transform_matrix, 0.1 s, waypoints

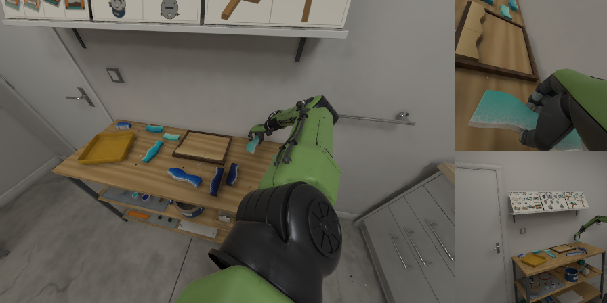R 315 -712 940, 0 0 -100, 98 -19 0, 30, tips 14 24 124, 22 68 125, 5 70 125, -10 43 56. Base. Head -57 46. Camera 94 -69 1540, 38 -58 -72, -84 -54 0
matrix: 0.192 0.981 -0.003 0.315 0.981 -0.192 0.003 -0.712 0.002 -0.004 -1.000 0.940; gripper: 0.030; thumb: 0.014 0.024 0.124; index: 0.022 0.068 0.125; middle: 0.005 0.070 0.125; ring: -0.010 0.043 0.056
base: 0.000 0.000 0.000
head: -1.000 0.801

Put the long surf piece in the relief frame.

matrix: 0.266 0.958 0.109 0.333 0.964 -0.262 -0.052 -0.718 -0.022 0.119 -0.993 0.939; gripper: 0.015; thumb: 0.017 0.056 0.112; index: 0.021 0.053 0.120; middle: 0.005 0.052 0.118; ring: -0.010 0.042 0.056
base: 0.001 0.000 0.000
head: -0.997 0.801
